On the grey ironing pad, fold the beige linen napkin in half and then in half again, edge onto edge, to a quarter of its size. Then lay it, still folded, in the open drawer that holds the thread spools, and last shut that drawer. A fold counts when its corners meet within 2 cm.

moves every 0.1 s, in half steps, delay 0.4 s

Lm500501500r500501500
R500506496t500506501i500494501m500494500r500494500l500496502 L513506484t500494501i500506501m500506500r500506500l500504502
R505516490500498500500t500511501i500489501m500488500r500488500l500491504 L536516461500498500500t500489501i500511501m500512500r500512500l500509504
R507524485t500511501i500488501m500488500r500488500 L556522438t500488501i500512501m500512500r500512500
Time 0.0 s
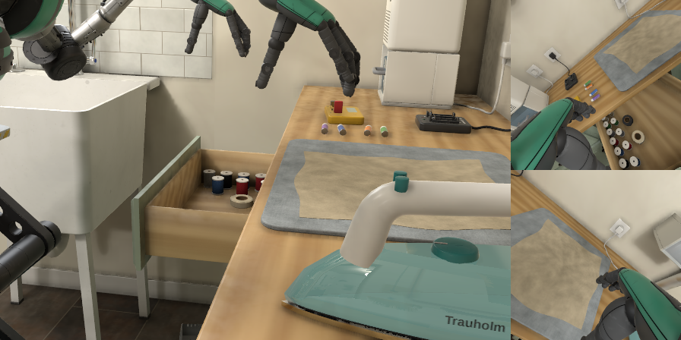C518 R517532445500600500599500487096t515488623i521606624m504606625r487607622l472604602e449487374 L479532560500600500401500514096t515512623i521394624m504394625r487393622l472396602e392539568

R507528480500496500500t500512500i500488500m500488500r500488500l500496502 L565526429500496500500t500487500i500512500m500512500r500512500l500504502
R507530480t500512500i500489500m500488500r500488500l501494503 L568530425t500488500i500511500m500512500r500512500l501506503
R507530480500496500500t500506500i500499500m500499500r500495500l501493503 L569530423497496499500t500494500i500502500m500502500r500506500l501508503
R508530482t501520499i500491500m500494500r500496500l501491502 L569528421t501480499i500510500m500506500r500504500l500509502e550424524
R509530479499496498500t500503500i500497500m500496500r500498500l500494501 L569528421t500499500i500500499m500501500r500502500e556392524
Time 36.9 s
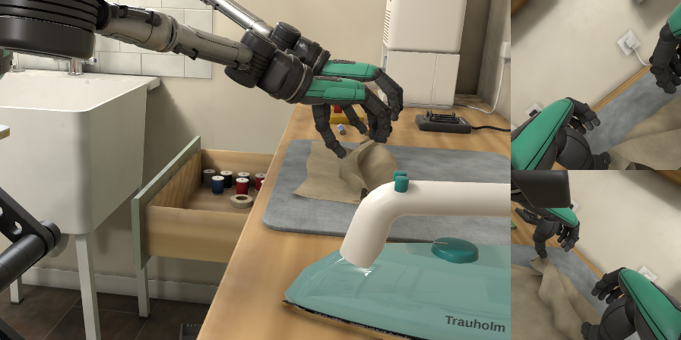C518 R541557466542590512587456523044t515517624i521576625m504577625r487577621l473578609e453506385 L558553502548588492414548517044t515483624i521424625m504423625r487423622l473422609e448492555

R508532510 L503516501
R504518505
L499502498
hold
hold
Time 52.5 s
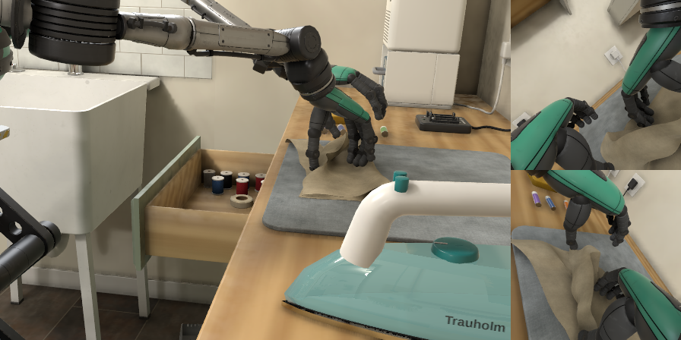C518 R535569482501600500586499551066t515506624i521587625m504587625r488586622l473589609e450511416 L550556508548586481421551534073t515497624i521409625m504409625r487409622l473407608e440493562

R498504501 L500500500
hold
R500504500
hold
hold
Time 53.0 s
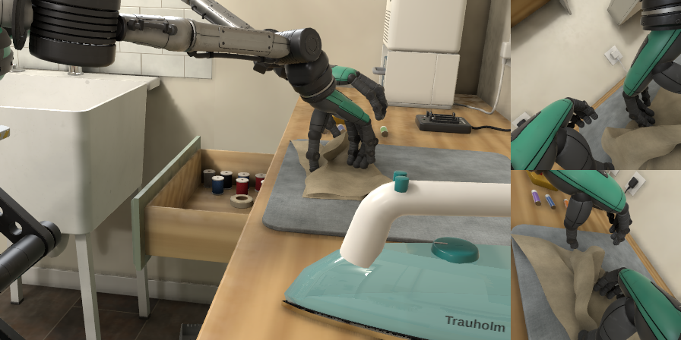C518 R535570482500600500586500550066t515506624i521587625m504587625r488588622l473589609e450511416 L550556508548586481421551534073t515497624i521409625m504409625r487409622l473407608e440493562

hold
R500506500t500501500 L504506488
L506512476
Rr500502499 L509518478
R499508498 L508520488e515506488
L504516494
Rm500501501
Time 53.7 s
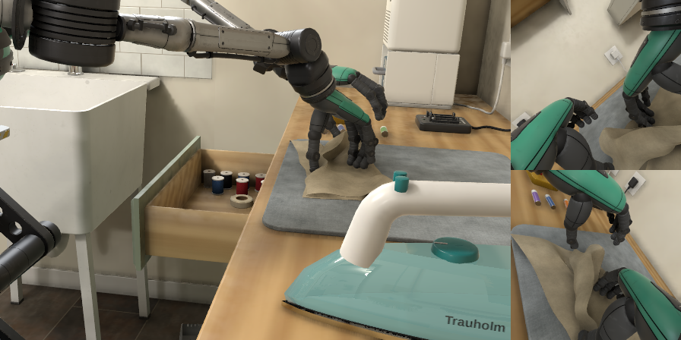C518 R535570482500600500586500550066t515506624i521587625m504587625r488588622l473589609e450511416 L550556507548586481421551534073t515497624i521409625m504409625r487409622l473407608e441493562

hold
R500508500r499501501 L501500502
hold
hold
hold
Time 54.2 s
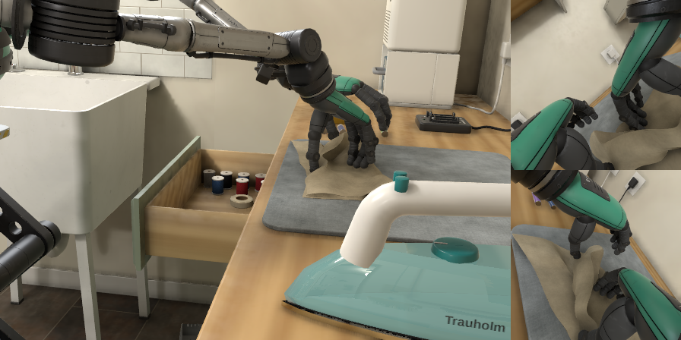C518 R535570482500600500586500550066t515506624i521587625m504587625r488588621l473589609e450511416 L551560503548586481421551534073t515497624i521409625m504409625r487409622l473407608e444494560

Rt500502500
R499508498m501501501r500501500
L503502501
hold
hold
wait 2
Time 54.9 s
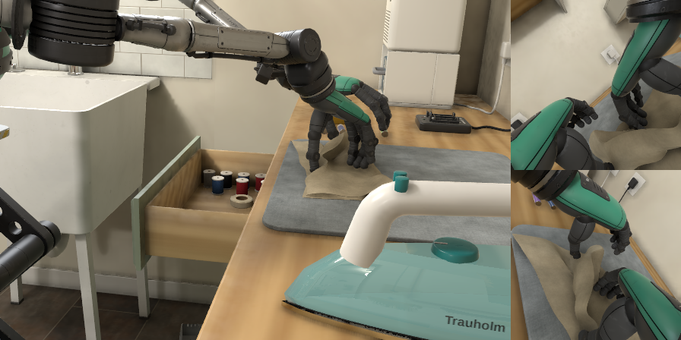C518 R535570482501600500586499550065t515506624i521587625m504587625r487588622l473589609e450511417 L551560503548586481421552534073t515497624i521409625m504409625r487409622l473407608e444494560

L503502501
L503504501
L502506499
L502506499
L500506500
L501506502
L501506502
Rm501501501r500500499 L503506501
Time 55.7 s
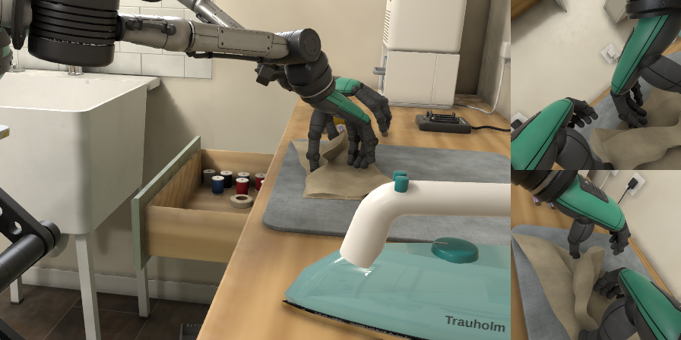C518 R536570482501600500586499550065t515507624i521587625m504587625r487588622l473589609e450511416 L551561504548586481421551534073t515497624i521409625m504409625r487409622l473407608e444495560

L502506499e508494493
Rt500501501 L502500499e500500500
hold
Rr500500501
hold
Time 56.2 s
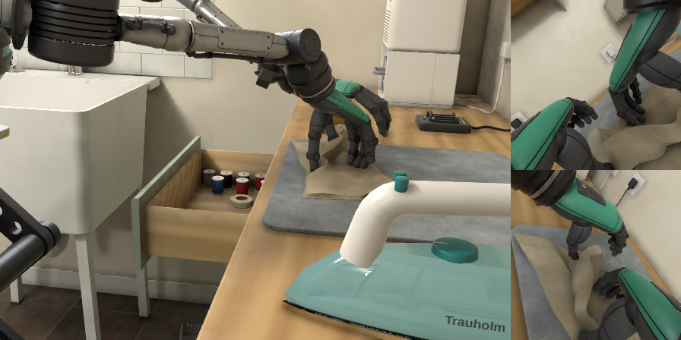C518 R535570482501600500586499550065t515507624i521587625m504587625r488588622l473589609e450511416 L551562504548586481421552534073t515497624i521409625m504409625r487409622l473407608e444495559

Rt499501500
hold
Rt500501500i500498500m500499500r500498500l500499500
Rt500511499i500492500m500496499r500494500l500494500 L500502500
Rt501521498i500488500m500493499r500494500
Rt501521498i500489499m500492499r500494500l500496500 L502504499
Rt501514498i500491499m500492500r500492500l500494500
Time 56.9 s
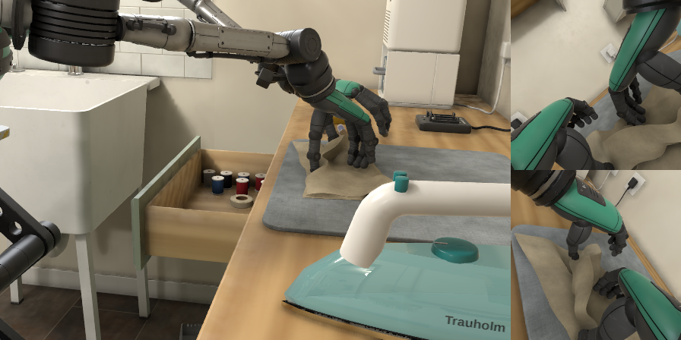C518 R536570482501600500586500550065t515507625i521587625m504587626r488588622l473589609e450511416 L551562504548586481421551534073t515497624i521409625m504409625r487409622l473407608e445495559

Rt500505499i500492499m500492500r500490500l500490500
Rt500501500i500495500r500491500l500490500 L500504500
Rt500499500m500495500r500493500l500493500 L494504507
Rt500498500l500496500 L487502511
R499508498r500497500l500497500 L483502513t501501500
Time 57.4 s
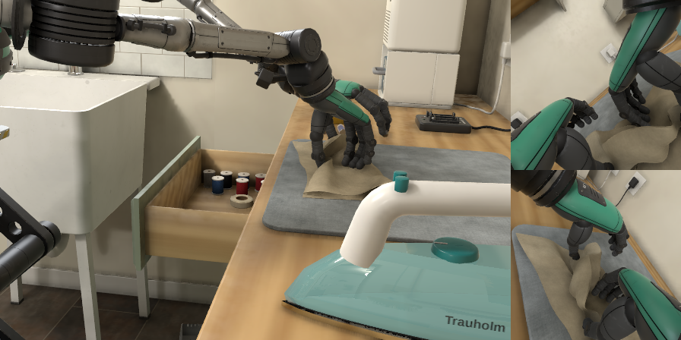C518 R535570482500600500586500550040t515523624i521577625m504580624r488580622l473582609e450512417 L551562503548586481421552534073t515497624i521409625m504409625r487409622l473407608e445495559

R499508498t500498501 L483500513
Rt500497501 L483502513t500502500
Rr500499500 L483502513
Rm500499501r500498500l500499500 L483502513
L484502515
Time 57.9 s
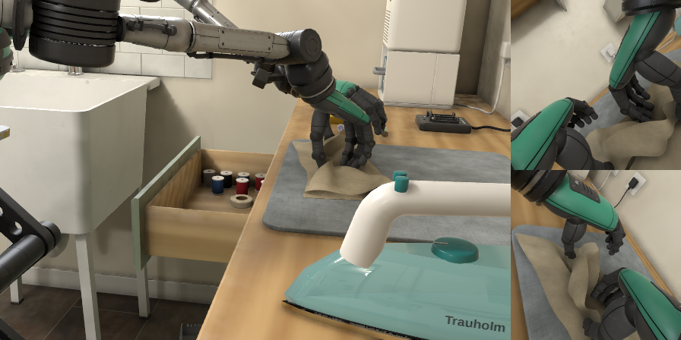C518 R535570482500600500586500551034t515523623i521571625m504573625r488568622l472570610e450512416 L549562505548586481421551534072t515496624i521409625m504409625r487409622l473407608e442495561

L483504513
Rm500499500 L484502515t499504500
Rl500499500 L484502515
L486502514
Rm500499500 L490504508t499506499
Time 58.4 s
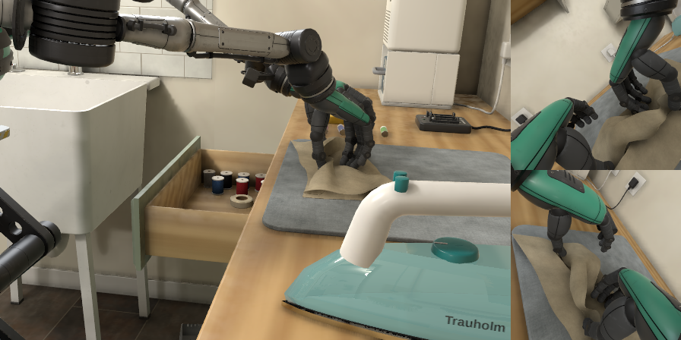C518 R535570482500600500586500551033t515523624i521571625m504572625r488566622l472568610e450512417 L545562509548586481421552534071t516495625i521409625m504409625r487409622l473407608e438496564

hold
Lt498507499
Lt498508499
R499506498 L500500500t499501499i500505500m500503500r500503500l500502501
R499490498502502499500t500495501i500503501m500502501r500504500l500504500 L501492502t499494499i500510500m500509500r500508500l500508501
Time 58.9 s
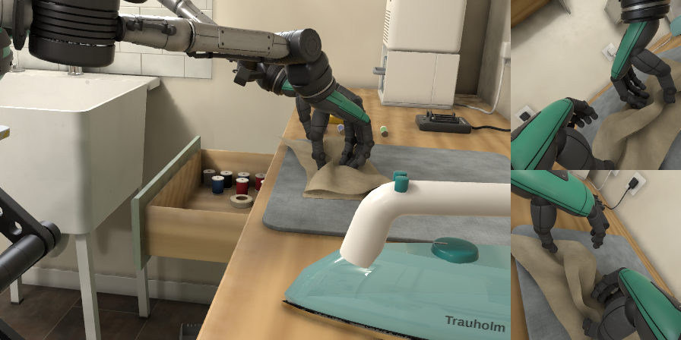C518 R535570482500600500586500551033t515523624i521571625m504572625r488566622l472567610e450512417 L541563512548586481421552534070t516494625i521409625m504409625r487409622l473407608e434496567

R500470496503504497500t500491501i500508501m500507501r500512500l500512500 L501480502t499489500i500513500m500512500r500512500l500512501
R496448482502510493500t500490500i500511500m500511500r500515500l500514500 L501462504t500489500i500506500m500511500r500511500l500510500
R484440470504514492500i500509500r500512500l501510499 L498454505500502500500t500496500i500505500m500505500r500505500l500504500
R473446450504518492500r500507500l500507499 L497458510501508502500t500497500m500503500r500503500l500502500
R466458438504522492500e504476398 L497466514501514504500t500493500i500505500m500502500
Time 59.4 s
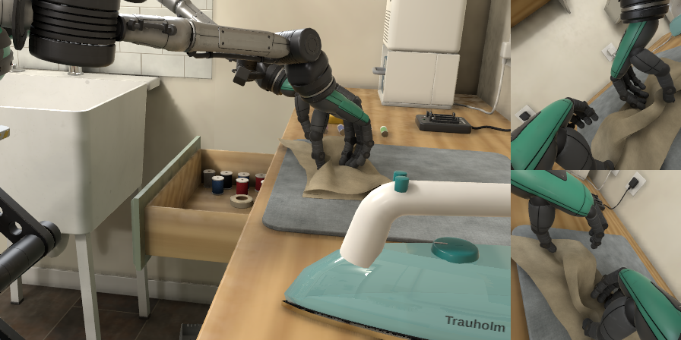C518 R535569482500600500586500550036t515521624i521571625m504572625r488567622l472568610e450511416 L541562512548586481421551534065t515493624i521414625m504413625r487412622l473411609e434496567

R463464431502524493500l500503500 L497472520501518504500t500499500i500501500m500501500
R461466431502524493500 L496476523501518504500t501492499i500504500m500502500
R461468431502522493500 L494478524503518503500t500502500i500499500m500499500
R461466431502522493500 L496476523503518503500m500499500
R461466431502524493500 L496476523501518504500
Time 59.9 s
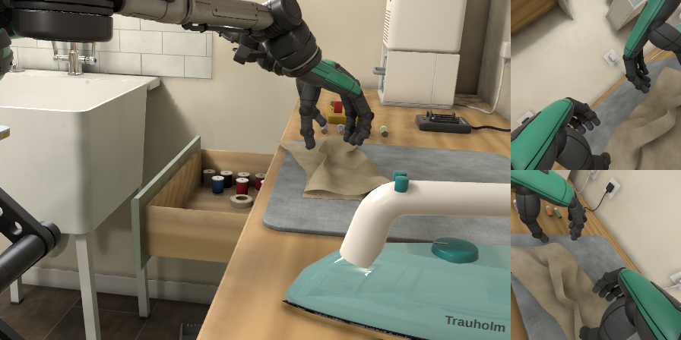C518 R531557473507600502592492538056t515511624i521583626m504583625r488583622l472584609e453504394 L540553514546586480422550538043t515482624i521424625m504424625r487423622l473421609e430491569

R461468431502524493500 L495478521501518504500
R465470436500522494500 L496478518501516504500
R469472441500518496500 L496480518501514504500e501506502
R473476450500516496500 L497482516503512503500
R478482459501514497500 L497488514503510503500
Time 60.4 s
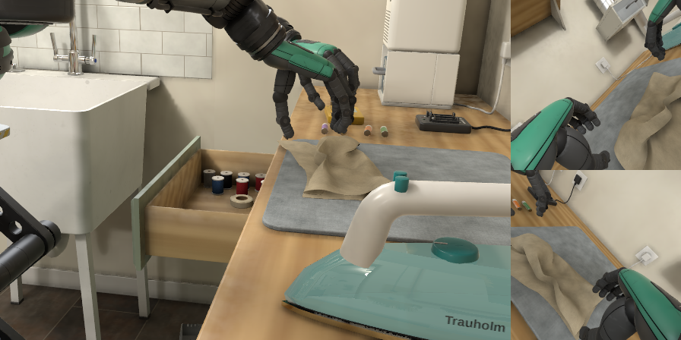C518 R522549457514599503597486520057t515511624i521583626m504583625r488584622l473586609e450498373 L539547519540588475428547551042t515481624i521425625m504424625r487423622l473421609e427492570

R487488477499508498500 L498490507
L499496503500502500500
hold
hold
hold
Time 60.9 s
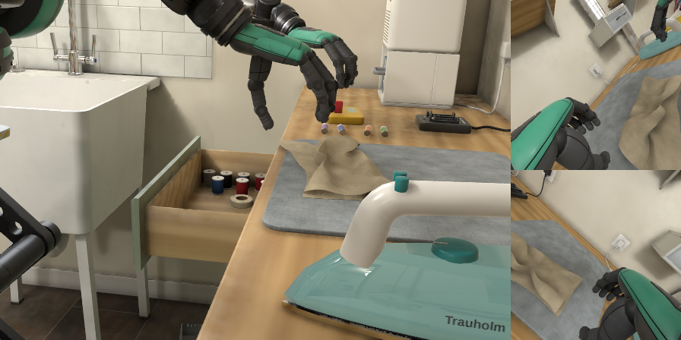C518 R513542441521598501598479502057t515511624i521583626m504583625r488584622l473586609e445495361 L538542524533590472434543561043t515482624i521424625m504424625r487423622l473421609e427492570

hold
R499498498
L497500499
hold
hold
R500500500
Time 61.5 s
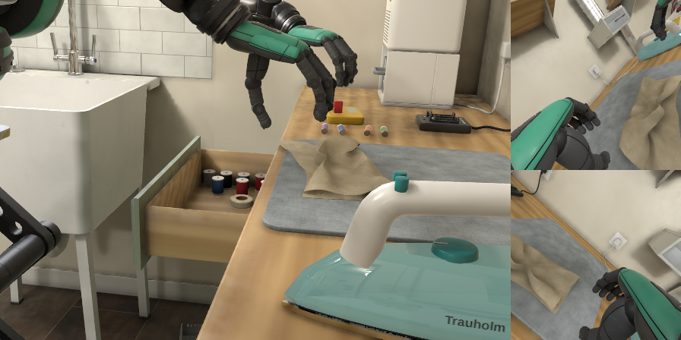C518 R513542440521598500598479501057t515511624i521583626m504583625r488584622l473586609e444494361 L538542524533590472434543562043t515482624i521424625m504424625r487423622l473421609e427492570

hold
R507506506501502497500 L502502499500506496500
R519518516500504489500 L506510498502518489500
R526530524499504485500 L508518499503526484500
R530534529498504484500 L511520500501528480500e527510486
R532532529500504483500 L510520498501526480500e532508484
R530532527499504481500 L509518496500526478500e533506481
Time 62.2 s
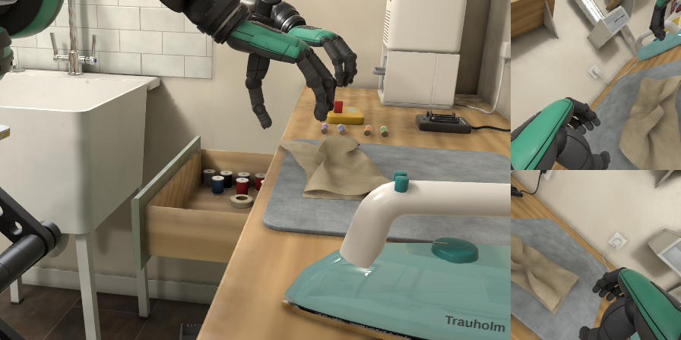C518 R513542440521598500598479500057t515511624i521583626m504583625r488584622l473586609e445495361 L538542524534590472436544563043t515482624i521424625m504424625r487423622l473421609e427493570

R529532525499504481500 L509518496502526478500e535504478
R529532525499506481500 L510518498503528480500e539504473
R526536524501504485500 L510524498504526482500e544506469
R523540521500504489500 L509532495502526482500e548502458
R518538515500502494500 L505538492501518487500e550498456
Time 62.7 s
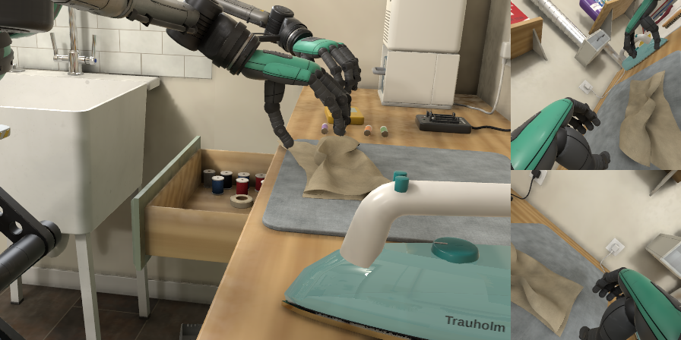C518 R521550447535594498594465497057t515511624i521583626m504583625r488584622l473586609e449500370 L540547523540585465460551576043t515482624i521424625m504424625r487423622l473421609e434495567

R512534510 L505542490e542496459
R507526506 L502540489499502498500e533496464
R502520506 L499536492500500500500e529496468
R501512504 L500526496e519496476
L501510497
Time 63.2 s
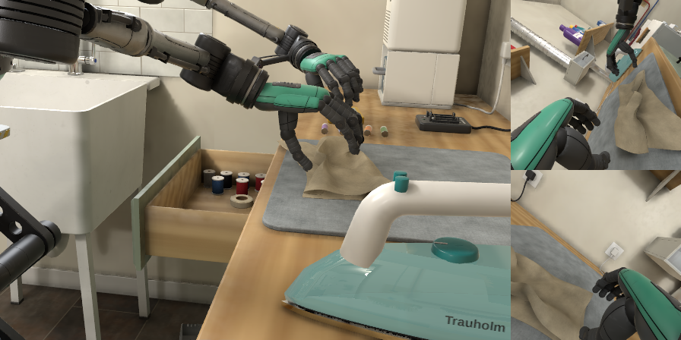C518 R528559453545589497589455494057t515511624i521583626m504583625r488584622l473586609e451507379 L543554522545579457487553584043t515482624i521424625m504424625r487423622l473421609e446496558

hold
hold
hold
hold
hold
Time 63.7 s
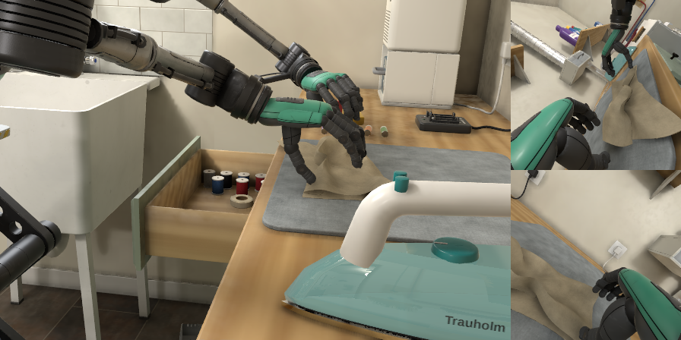C518 R530564454546589497589454494057t515511624i521583626m504583625r488584622l473586609e452509382 L544561520545578457488553584043t515482624i521424625m504424625r487423622l473421609e452495551

R500502500
R500504500
R500506500
R499504498
R499504498
R500504500
R500504500
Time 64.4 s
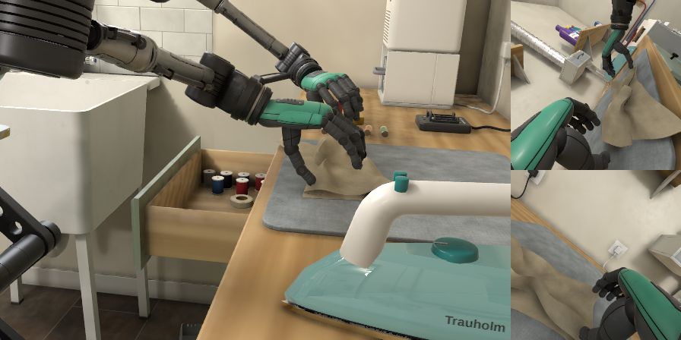C518 R530564454546589497589454494057t515511624i521583626m504583625r488584622l473586609e452510382 L543561520545578457488553584043t515482624i521424625m504424625r487423622l473421609e452495551

R498504501
R500504500
R500504500
hold
hold
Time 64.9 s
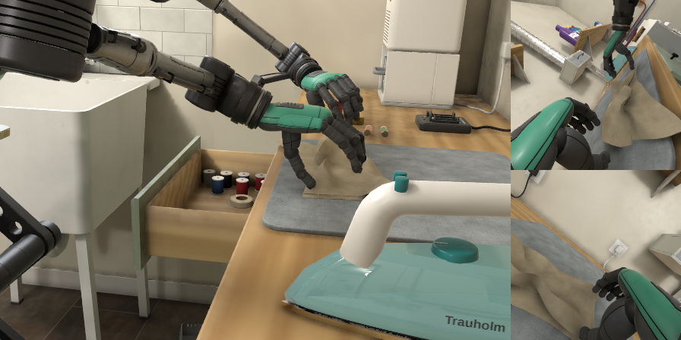C518 R530566454546589497589454494057t515511624i521583626m504583625r488584622l473586609e452510382 L543561520545578457488553584043t515482624i521424625m504424625r487423622l473421609e452495551

hold
R500502500
L501500497t500506500i500494500m500495500r500495500l500495500
R500504500t500499501 L502500493t500511500i500489500m500490500r500490500l500492500
L503498490
Rt500498501 L504498488
L505498490l500499500
Rt500497500 L503500490l500499500
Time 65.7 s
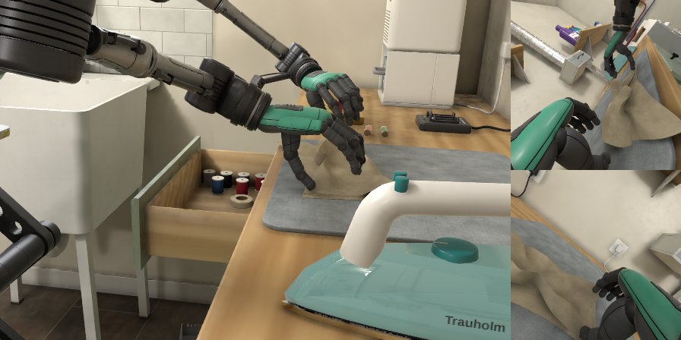C518 R530566454545589497589454494056t515512624i521583626m504583625r488584622l473586609e452511382 L544561520545578457488553584049t515485624i521421625m504421625r487420622l473418609e452495551

L504500492l500499500
Rt500496500 L502502495l500498500
L502504499
L501504502
Rt500496499 L500504500
